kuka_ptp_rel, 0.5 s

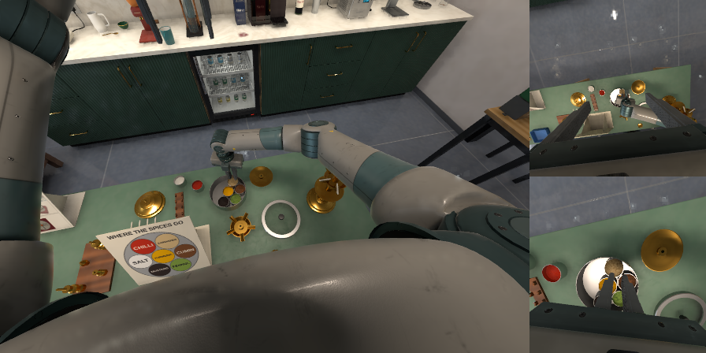R joints 60 6 -91 73 -118 78 -89, 580 49 108, 0 0 -100, -34 -94 0, 18. L joints 100 9 -67 54 83 -116 46, 734 79 639, 0 0 -100, 0 -100 0, 128. Torso joints 897. Base. Head -12 60. Camera 124 -13 865, 49 -11 -87, -21 -98 0

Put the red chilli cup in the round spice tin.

R: PTP_REL {A1 0.02, A2 10.28, A3 -0.66, A4 20.56, A5 -1.63, A6 4.33, A7 10.73}
R: GRIP(24.7)
